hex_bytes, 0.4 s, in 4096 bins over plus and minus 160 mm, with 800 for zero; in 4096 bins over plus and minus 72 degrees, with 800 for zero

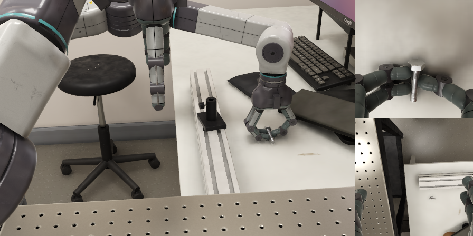R -40 284 636, 0 100 0, -4 0 100, 126, tips 0 -75 146, 12 74 147, -12 74 147. L 198 617 986, 0 100 0, 99 0 12, 6, tips 0 13 128, 12 -10 130, -12 -10 130. Camera 615, -2 49 87, 100 4 0

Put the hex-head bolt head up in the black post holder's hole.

7E38208117E580C81C0008008408008007C08008007C08008018027AF800800800FFF800800800800810806800800800
